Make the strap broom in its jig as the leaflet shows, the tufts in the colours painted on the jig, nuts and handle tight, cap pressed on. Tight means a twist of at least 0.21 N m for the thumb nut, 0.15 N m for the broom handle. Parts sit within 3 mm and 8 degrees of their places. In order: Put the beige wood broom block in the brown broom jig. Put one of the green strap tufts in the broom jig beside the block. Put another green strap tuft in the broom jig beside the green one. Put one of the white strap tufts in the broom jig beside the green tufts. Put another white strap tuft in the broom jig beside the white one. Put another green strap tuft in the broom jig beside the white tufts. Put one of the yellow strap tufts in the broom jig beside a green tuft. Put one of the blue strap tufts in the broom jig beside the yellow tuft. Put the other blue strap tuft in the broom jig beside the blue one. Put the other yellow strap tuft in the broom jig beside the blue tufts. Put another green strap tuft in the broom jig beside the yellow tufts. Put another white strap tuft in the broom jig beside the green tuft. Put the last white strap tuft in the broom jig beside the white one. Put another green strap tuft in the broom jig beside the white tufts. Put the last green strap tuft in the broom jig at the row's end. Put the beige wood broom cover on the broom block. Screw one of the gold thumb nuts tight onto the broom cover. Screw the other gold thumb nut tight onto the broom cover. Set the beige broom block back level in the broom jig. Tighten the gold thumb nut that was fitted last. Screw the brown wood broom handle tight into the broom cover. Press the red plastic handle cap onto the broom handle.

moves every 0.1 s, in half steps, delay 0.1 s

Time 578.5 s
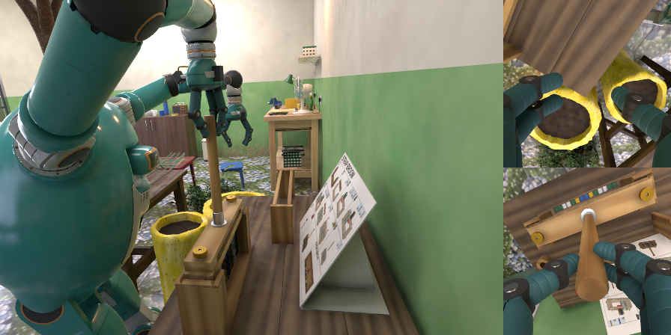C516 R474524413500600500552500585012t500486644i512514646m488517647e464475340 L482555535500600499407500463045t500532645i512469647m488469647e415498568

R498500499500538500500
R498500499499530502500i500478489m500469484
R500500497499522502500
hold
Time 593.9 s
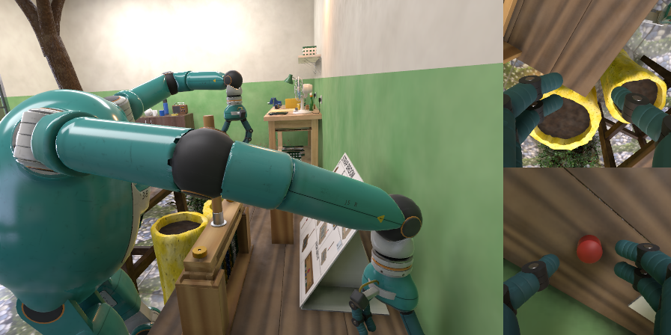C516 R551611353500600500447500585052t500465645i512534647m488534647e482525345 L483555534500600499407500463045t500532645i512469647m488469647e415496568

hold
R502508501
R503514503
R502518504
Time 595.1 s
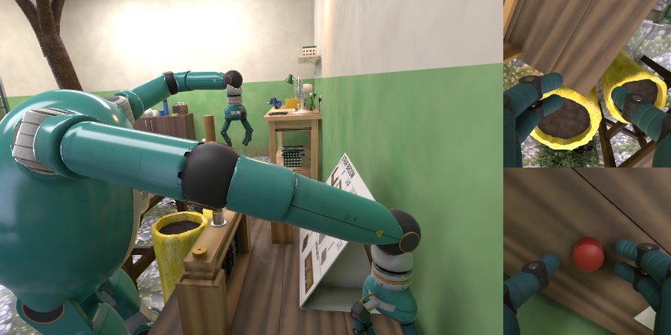C516 R552619355500600500447500585052t500465645i512534647m488534647e483531349 L482555534500600499407500463045t500532645i512469647m488469647e415496568

R500512500
R500510500
R500508500
hold
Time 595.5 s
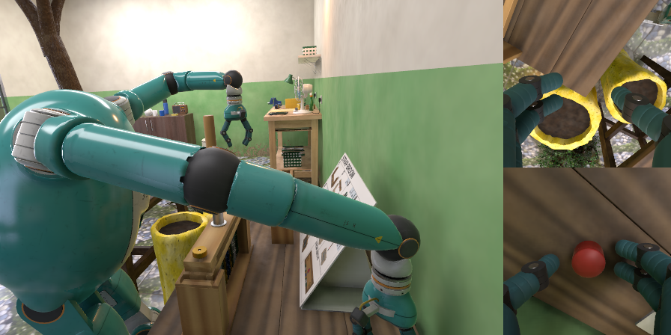C516 R552621355500600500447500585052t500465645i512534647m488534647e483533349 L482555534500600499407500463045t500532645i512469647m488469647e415496568

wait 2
Rt500505500i500495500m500495500
hold
Rt500505500i500495500m500495500
Rt500505500i500495500m500495500
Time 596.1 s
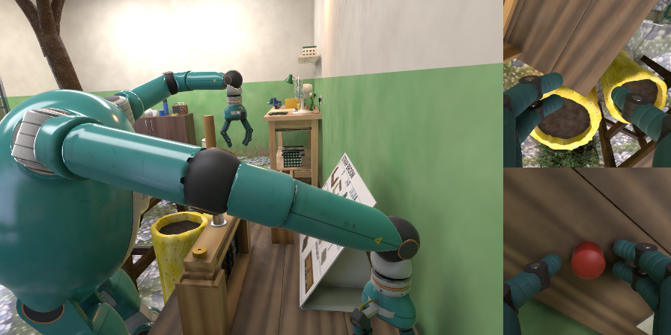C516 R552621355500600500447500585044t500469645i512530647m488530647e483533349 L482555534500600499407500463045t500532645i512469647m488469647e415496568

Rt500505500i500495500m500495500
Rt500505500i500495500m500495500
Rt500505500i500495500m500495500
Rt500505500i500495500m500495500
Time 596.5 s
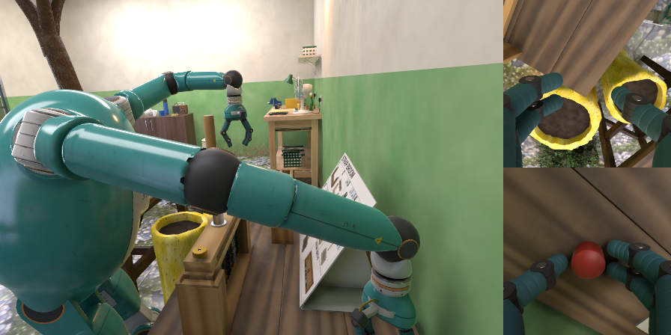C516 R552621355500600500447500585034t500474645i512525647m488525647e483533349 L482555534500600499407500463045t500532645i512469647m488469647e415496568

Rt500505500i500495500m500495500
Rt500505500i500495500m500495500
Rt500505500i500495500m500495500
Rt500504499i500497499m500497499
Rt500514494i500489496m500489496
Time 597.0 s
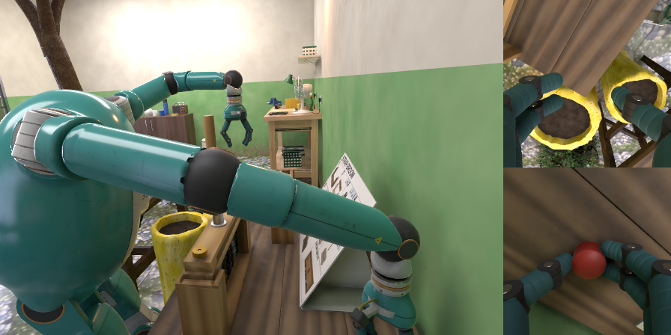C516 R552621355500600500447500585024t500479646i512520647m488520647e483533349 L482555534500600499407500463045t500532645i512469647m488469647e415496568

Rt500523489i500482493m500482493
Rt500526487i500480492m500480492
Rt500525488i500479492m500479492
Rt500524489
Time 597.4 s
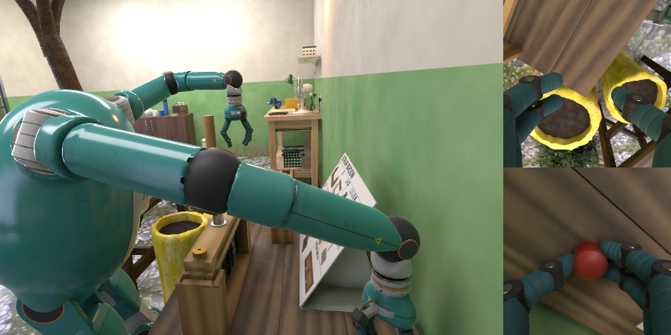C516 R552621355500600500447500585020t500482644i512519646m488519646e483533349 L482555534500600499407500463045t500532645i512469647m488469647e415496568

hold
hold
R500492500
R500482500
R499470502
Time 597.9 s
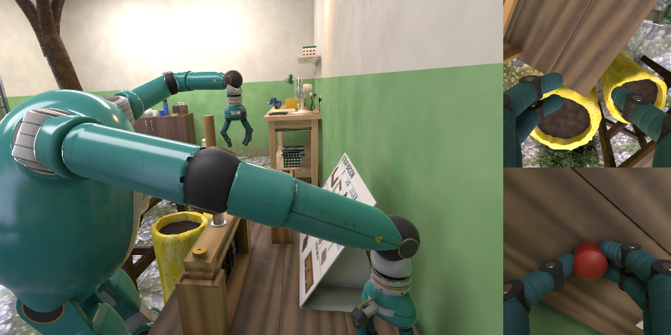C516 R552620354500600500447500585020t500482644i512519646m488519646e483532349 L482555534500600499407500463045t500532645i512469647m488469647e415496568

R497462503
R492450501500504500500
R483438502500510500500e486442463
R472424500500516500500
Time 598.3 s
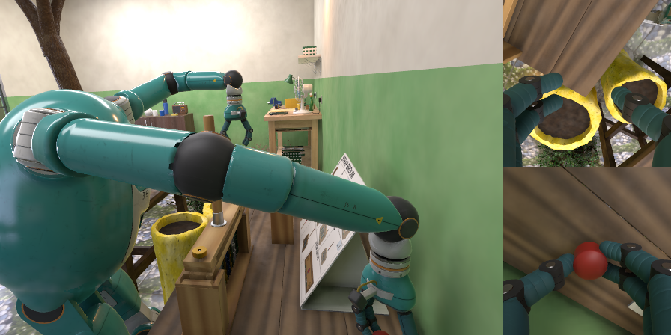C516 R550611355500600499449501586020t500482644i512519646m488519646e482526345 L483555534500600499407500463045t500532645i512469647m488469647e415496568

R460416501500520500500
R458410502500522500500
R456408503502522501500e463436460 L500500500
R458408507502520501500
